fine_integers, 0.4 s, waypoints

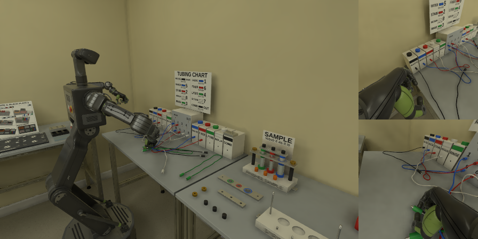R 337 -173 847, -29 32 -90, 74 68 0, 3, tips 17 32 106, 18 58 108, 7 43 74, -10 41 65, -21 39 60. L 423 375 1069, -11 -43 -90, -97 26 0, 17, tips 17 -24 106, 17 -69 108, 6 -44 74, -10 -40 66, -22 -39 59. Base. Camera -274 -1339 1445, 60 75 -28, 78 -62 -1
33686,-17339,84750,-10916,-24904,-2493,346,1734,3224,10624,1823,5818,10825,653,4322,7399,-974,4063,6549,-2094,3879,5953,42330,37518,106901,16758,-21840,3929,1713,1667,-2427,10648,1695,-6921,10766,624,-4360,7419,-981,-3998,6575,-2177,-3948,5937,0,0,0

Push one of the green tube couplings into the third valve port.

33686,-17339,84750,-10924,-24901,-2483,0,1833,4424,10124,2023,4718,10225,657,4330,6871,-970,4064,6035,-2013,3984,5496,42368,37441,106965,16757,-21839,3926,1702,1670,-2420,10650,1637,-6962,10783,625,-4320,7414,-983,-3990,6574,-2163,-3950,5944,2,1,4
